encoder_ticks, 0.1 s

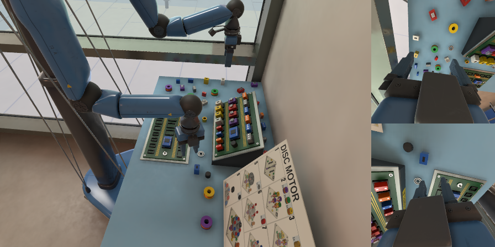R joints -4 -4 95 0 -92 71, 408 -192 76, -1 1 -100, -92 -40 1, 39. L joints 7 20 88 0 -108 -7, 550 275 207, 0 0 -100, 0 -100 0, 94. Torso joints 830. Base. Camera 452 -717 761, -8 69 -72, 99 10 0
2003,2004,3130,2052,1005,2850,39,2130,2278,3049,2048,818,1966,94,830,0,0,2048

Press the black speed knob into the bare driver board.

2043,2049,3080,2046,1016,2722,39,2130,2278,3049,2048,817,1966,94,830,0,0,2048
